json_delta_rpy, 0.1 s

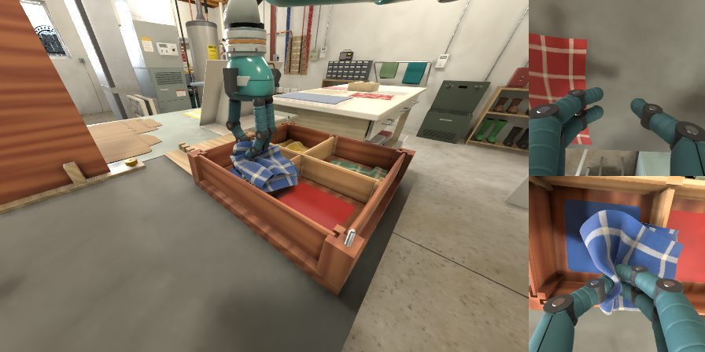R 414 -269 112, 0 0 -100, -99 -16 0, 0, tips 0 -10 146, 12 6 147, -12 5 147. L 382 197 111, 0 0 -100, -100 -2 0, 30, tips 0 24 145, 12 -23 147, -12 -23 146. Base. Head -45 32. Camera 171 -63 247, 60 -60 -53, -71 -71 0

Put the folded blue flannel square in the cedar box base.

{}
